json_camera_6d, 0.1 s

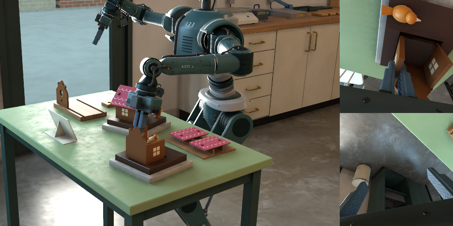R -337 -340 2395, -45 85 27, 2 32 -95, 110. L -100 61 1631, -20 97 12, 72 23 -65, 7. Base. Camera 678, 3 -95 -31
{"right": {"position": [-0.337, -0.340, 2.395], "rotation": [0.895, 0.417, 0.161, 0.023, 0.317, -0.948], "gripper": 0.110}, "left": {"position": [-0.100, 0.061, 1.631], "rotation": [0.664, 0.044, 0.746, 0.720, 0.232, -0.654], "gripper": 0.007}, "base": [0.000, 0.000, 0.000]}

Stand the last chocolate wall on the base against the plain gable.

{"right": {"position": [-0.338, -0.340, 2.395], "rotation": [0.895, 0.417, 0.161, 0.023, 0.316, -0.948], "gripper": 0.110}, "left": {"position": [-0.102, 0.064, 1.630], "rotation": [0.665, 0.045, 0.745, 0.719, 0.231, -0.656], "gripper": 0.000}, "base": [0.000, 0.000, 0.000]}
